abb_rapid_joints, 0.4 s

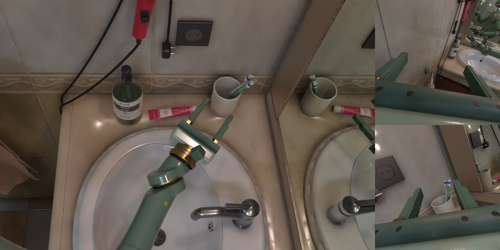R joints -28 47 36 88 -82 -25 -21, 374 -750 187, 77 -60 20, -58 -80 -18, 60. L joints 42 43 -25 132 -113 57 -27, 429 66 338, 37 -92 -16, -93 -36 -7, 110. Torso joints 370. Camera -131 -565 1015, 49 -12 -86, -6 -99 10
T_ROB_R: MoveAbsJ [-27.5,46.9,36.0,88.3,-81.8,-24.5,-21.1], vmax, fine, tool0;
T_ROB_R: g_MoveTo 60.0;
T_ROB_L: MoveAbsJ [41.9,42.7,-24.6,131.9,-112.7,56.5,-26.5], vmax, fine, tool0;
T_ROB_L: g_MoveTo 110.0;
Set_torso [369.9];

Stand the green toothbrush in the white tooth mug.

Stop;
